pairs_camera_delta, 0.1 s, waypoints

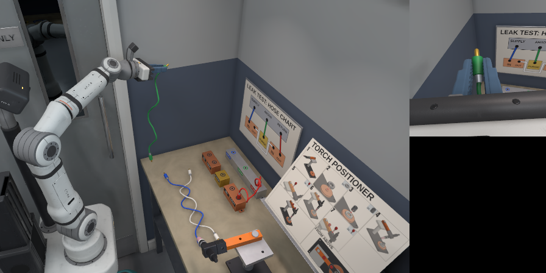R -171 -273 1269, 74 -17 65, 63 50 -59, 14. Camera 1975, 4 -78 -62

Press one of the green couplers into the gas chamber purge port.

position x=+1 y=+1 z=+0 rotation rx=-0.3 ry=+0.4 rz=+0.5 grip=-14
